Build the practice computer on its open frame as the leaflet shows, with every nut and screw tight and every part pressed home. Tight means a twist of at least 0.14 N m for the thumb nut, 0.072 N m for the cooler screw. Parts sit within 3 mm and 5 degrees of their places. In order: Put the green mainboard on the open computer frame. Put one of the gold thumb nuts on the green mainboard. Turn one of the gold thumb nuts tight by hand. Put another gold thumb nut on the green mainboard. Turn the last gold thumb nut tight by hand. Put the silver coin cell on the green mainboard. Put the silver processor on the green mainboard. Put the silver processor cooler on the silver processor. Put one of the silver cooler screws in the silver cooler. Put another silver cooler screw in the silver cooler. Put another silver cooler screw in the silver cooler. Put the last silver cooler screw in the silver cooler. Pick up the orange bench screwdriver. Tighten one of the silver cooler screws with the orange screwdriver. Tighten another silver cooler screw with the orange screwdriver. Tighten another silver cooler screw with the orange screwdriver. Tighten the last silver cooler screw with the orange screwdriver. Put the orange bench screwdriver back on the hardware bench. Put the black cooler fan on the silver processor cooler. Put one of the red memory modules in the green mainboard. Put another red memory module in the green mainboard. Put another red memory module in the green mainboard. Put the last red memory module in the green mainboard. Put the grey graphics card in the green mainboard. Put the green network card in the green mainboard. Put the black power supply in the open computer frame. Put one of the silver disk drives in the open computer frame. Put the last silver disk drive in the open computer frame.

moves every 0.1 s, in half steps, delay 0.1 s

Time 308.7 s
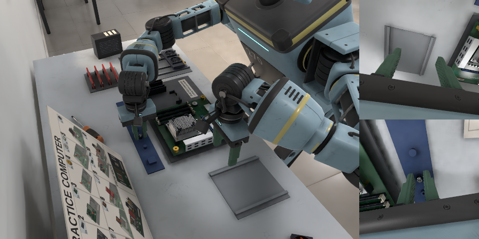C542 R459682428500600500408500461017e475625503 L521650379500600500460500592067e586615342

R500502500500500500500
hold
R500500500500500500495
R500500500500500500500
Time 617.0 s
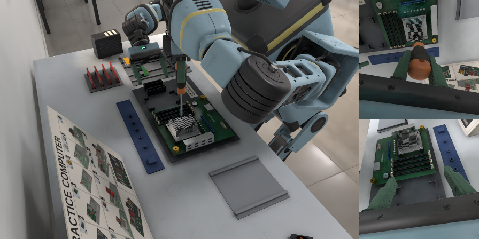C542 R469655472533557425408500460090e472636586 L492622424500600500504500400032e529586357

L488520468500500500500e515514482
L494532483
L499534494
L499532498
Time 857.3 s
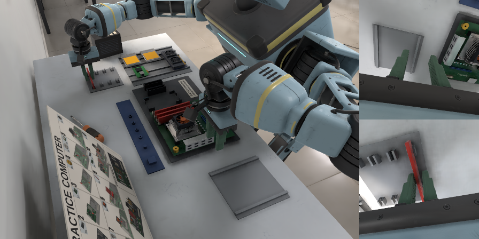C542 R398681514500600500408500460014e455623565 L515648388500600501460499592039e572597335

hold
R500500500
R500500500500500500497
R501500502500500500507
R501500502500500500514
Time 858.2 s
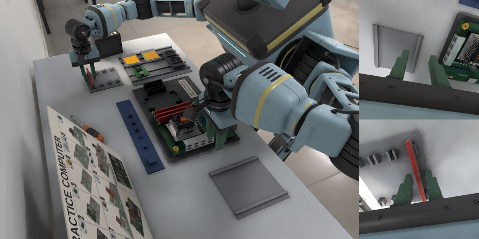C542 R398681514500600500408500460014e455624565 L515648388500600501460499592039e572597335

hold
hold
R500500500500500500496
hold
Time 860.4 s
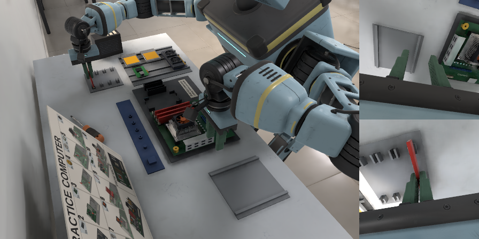C542 R398678514500600500408500460005e455623566 L515648388500600501460499592039e572597335

R500492500
R500492500
R500492500
R500494500
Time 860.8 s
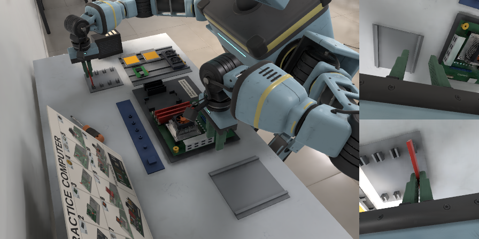C542 R398676514500600500408500460005e455622566 L515648388500600501460499592039e572597335

hold
hold
hold
R503498501
R503494498
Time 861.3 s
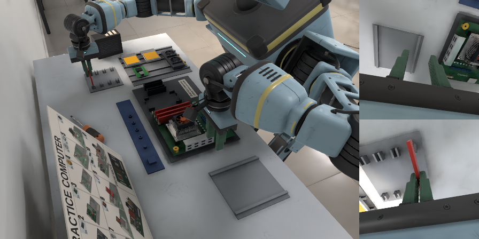C542 R398676514500600500408500460005e455622566 L515648388500600501460499592039e572597335

R506490494
R509486492
R511482491
R513480487500498500500
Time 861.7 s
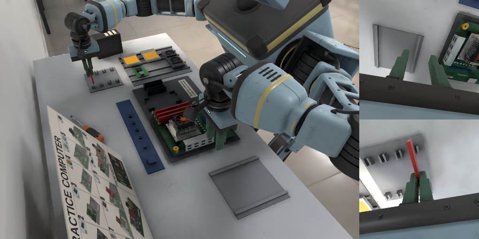C542 R400673513499600500408500460005e455621566 L515648388500600501460499592039e572597335

R518480484500496500500
R523480484500494500500
R527484486500488500500
R530492484499484498500
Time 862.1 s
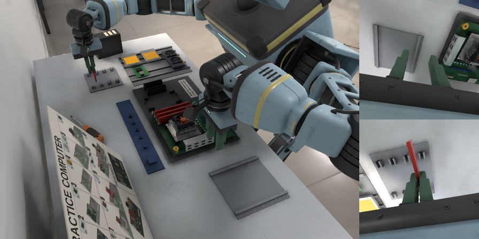C542 R405669509499600500411499455005e456620567 L515648388500600501460499592039e572597335

R533498485499482498500
R533500485500480500500
R533500485500478500500
R533500485502478499500
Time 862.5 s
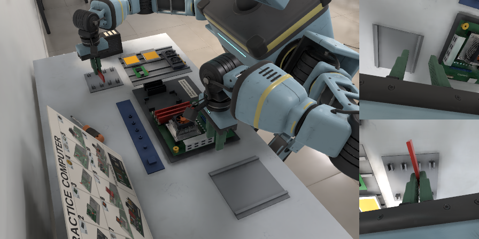C542 R412668506499600500419499442005e456620569 L515648388500600501460499592039e572597335

R533498485502480499500
R532498483500480500500
R532498483499480498500
R532498483499480498500
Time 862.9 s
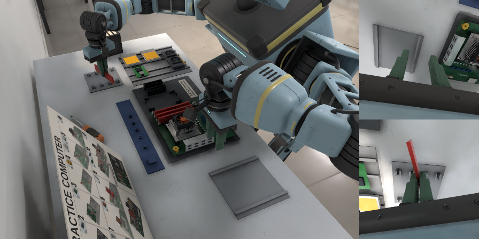C542 R419668502500600500429500430005e457620569 L515648388500600501460499592039e572597335

R532498483500480500500e499494503
R535500484500480500500
R535500484500478500500
R532498483500478500500
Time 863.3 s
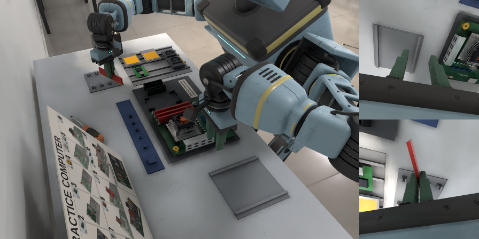C542 R426668498499600500441500419005e456619569 L515648388500600501460499592039e572598335

R532500483500480500500
R535500484499480498500
R535500484499480498500
R535502484500480500500
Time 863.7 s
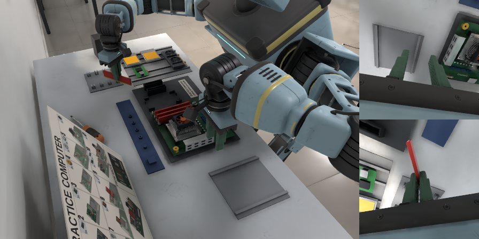C542 R434668494500600499454499411005e456620568 L515648388500600501460499592039e572598335

R532502483500480500500
R532500483500480500500
R534500482500478500500
R535500484500478500500
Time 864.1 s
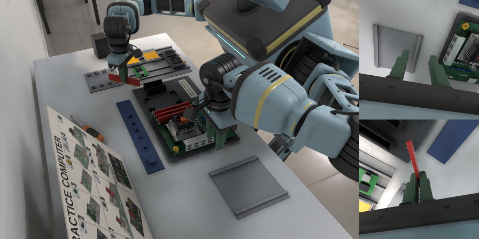C542 R441668490500600500469499405005e455620566 L515648388500600501460499592039e572598335

R533500485500480500500
R534498482500480500500
R534498482502480499500
R535498484501480497500
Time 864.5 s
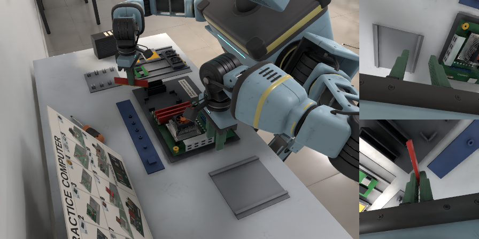C542 R448668487500600500484500401005e454621563 L515648388500600501460499592039e572598335

R533500485499480498500
R533500485500480500500
R532500483500478500500e495494484
R532500483500478500500
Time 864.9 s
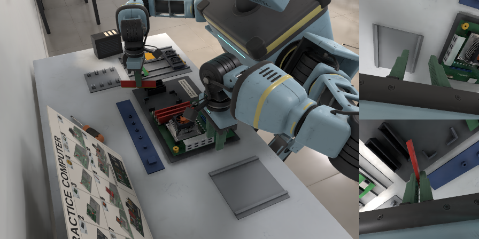C542 R455668483500600500500500400005e453620560 L515648388500600501460499592039e572597335

R535500484500480500500
R536500483500480500500
R534498482500480500500
R532500483499480498500
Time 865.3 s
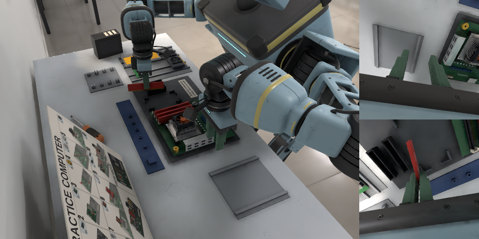C542 R463668479500600500516500401005e451621555 L515648388500600501460499592039e572597335

R533502485499480498500
R535500484500478500500
R532500483500480500500
R531500481500482500500
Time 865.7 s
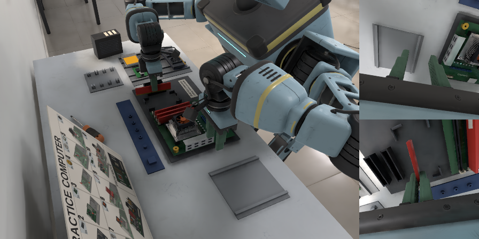C542 R470668475500600500531500405005e450621550 L515648388500600501460499592039e572597335

R530500477500484500500
R532500471500488500500
R530502465500494500500
R528502462
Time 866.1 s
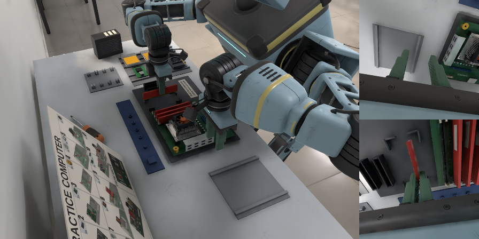C542 R477668469500600500540500408005e449622541 L515648388500600501460499592039e572597335

R526502461e495496449
R525502464
R524500469
R518500475
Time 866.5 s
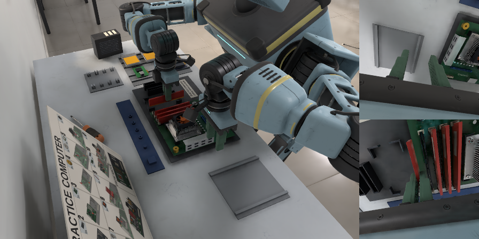C542 R482668461500600500540500408005e448622530 L515648388500600501460499592039e572598335

R511506484
R505508490
R504508495
R502508499
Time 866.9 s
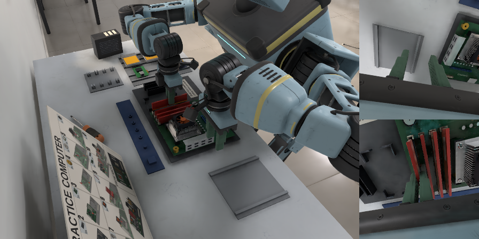C542 R484670459500600500540500408005e448623527 L515648388500600501460499592039e572598335

hold
R498502501
hold
hold
hold
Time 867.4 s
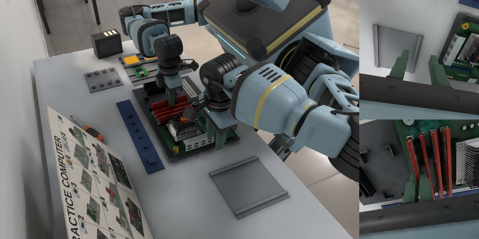C542 R484671459500600500540500408005e448623527 L515648388500600501460499592039e572598335

hold
R503500501
hold
R500502500
R500504500
R500506500
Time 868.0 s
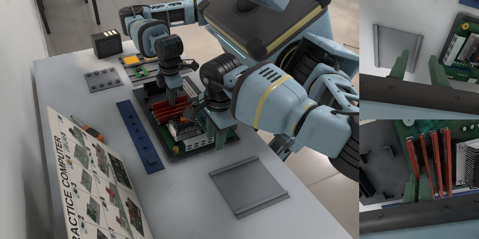C542 R484671459500600500540500408005e448623527 L515648388500600501460499592039e572598335

hold
R500504500
hold
R500504500
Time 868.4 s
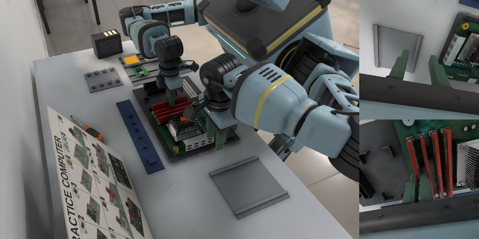C542 R484672459500600500540500408005e448624527 L515648388500600501460499592039e572598335

hold
hold
R499504498
R499506498
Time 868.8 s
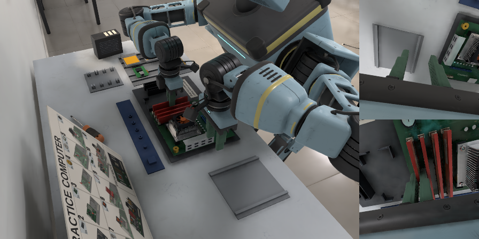C542 R484672459500600500540500408005e448624527 L515648388500600501460499592039e572598335

hold
R497506499
hold
R497508499
hold
R500500500
hold
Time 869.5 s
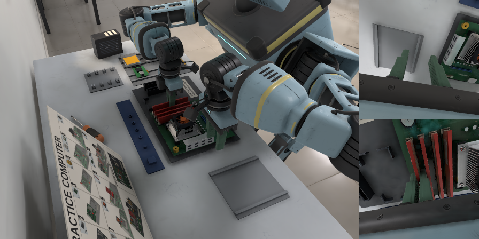C542 R484673459500600500540500408005e448624527 L515648388500600501460499592039e572598335

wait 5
R498500501
hold
hold
hold
R498502501
hold
R497504502
R497506502
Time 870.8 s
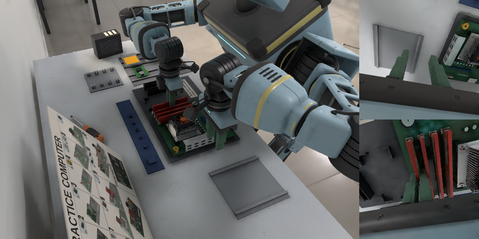C542 R484673459500600499540499408005e448624527 L515648388500600501460499592039e572598335

R497508502
hold
R498508501
R497508499
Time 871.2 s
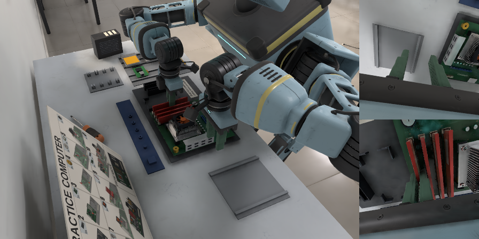C542 R484673459500600499540499408005e448625527 L515648388500600501460499592039e572598335

R497508499
R497508499
hold
R497510499
hold
R499500498
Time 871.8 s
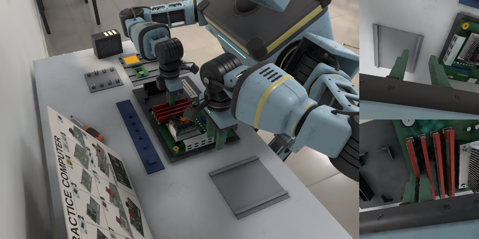C542 R484674459500600499540499408005e448625527 L515648388500600501460499592039e572598335

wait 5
R497500499500500500490
hold
hold
R497502499
R497504499
R497506499
R497508499
hold
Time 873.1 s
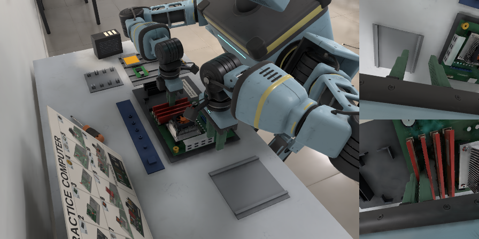C542 R484674459500600499540500408005e448625527 L515648388500600501460499592039e572598335

R497510499
hold
R497512499
hold
R499514498
hold
R499514498
R499516498
R497518499
hold
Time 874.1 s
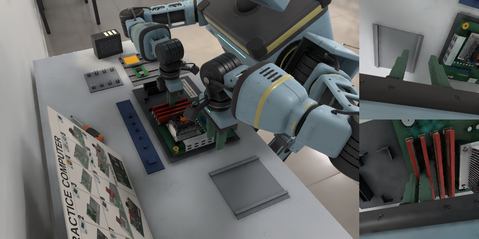C542 R484675459500600500540500408005e449626527 L515648388500600501460499592039e572598335

R497514499
R497514499
R497514499
R499516498
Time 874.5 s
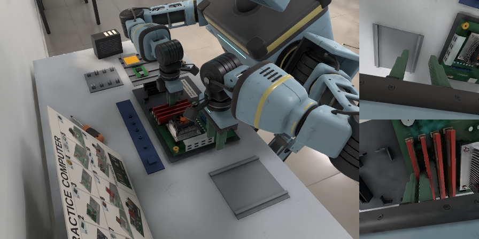C542 R484675459500600500540500408005e449626527 L515648388500600501460499592039e572598335

hold
hold
R497514499
hold
R497510499
R497508499
R499504498
R499502498
R499498498
R499496498
hold
R499494498
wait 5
R499496498500498500514
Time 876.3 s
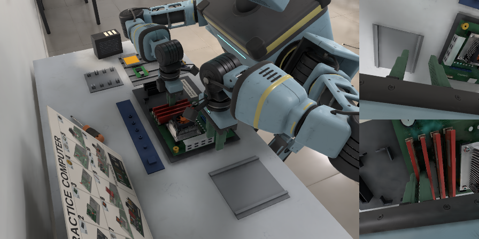C542 R484675459500600500540500408005e449626527 L515648388500600501460499592039e572598335

R497496499500498500505
hold
hold
hold
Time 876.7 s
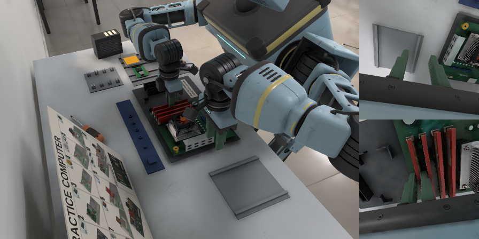C542 R484675459500600500541500409009e449626527 L515648388500600501460499592039e572598335

hold
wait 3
R500496500
R500490500
R500480500
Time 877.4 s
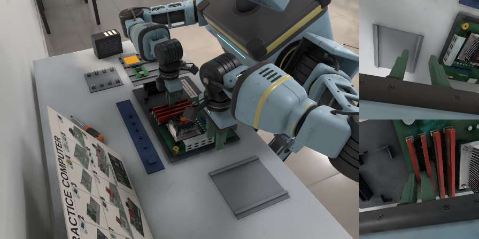C542 R484674459500600500541500409009e448625527 L515648388500600501460499592039e572598335

R501472502500502500503
R499468503500504500500
R499466503500508500508
R497468507500516500500
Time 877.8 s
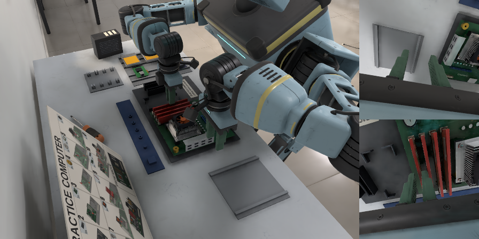C542 R484667459500600500537500407020e448621527 L515648388500600501460499592039e572598335

R496472509500520500508
R495472508500522500500
R495472508500524500506
R495474510500522500500
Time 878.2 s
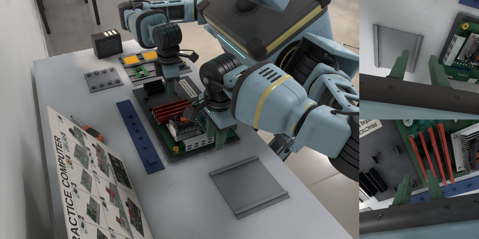C542 R483660461500600500521500402034e448618529 L515648388500600501460499592039e572598335

R495478510500518500505
R497480507500516500500
R499484505500512500500
R498488504500508500500
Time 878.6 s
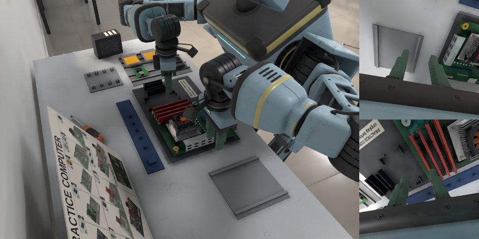C542 R482656463500600499509499400039e448615531 L515648388500600501460499592039e572598335

R498492504500506500500
hold
R500500500500500500504
hold
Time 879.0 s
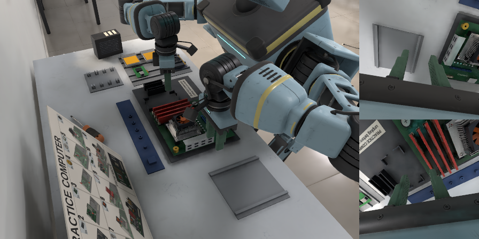C542 R482655464500600499507499400040e448615531 L515648388500600501460499592039e572598335

hold
R500500500500500500497
hold
hold
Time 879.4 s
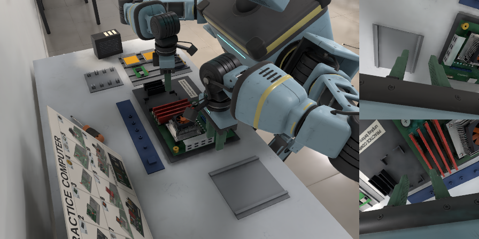C542 R482655463500600499507499400040e448615531 L515648388500600501460499592039e572598335

hold
B497497500
B493492500
B488485500
B483480500
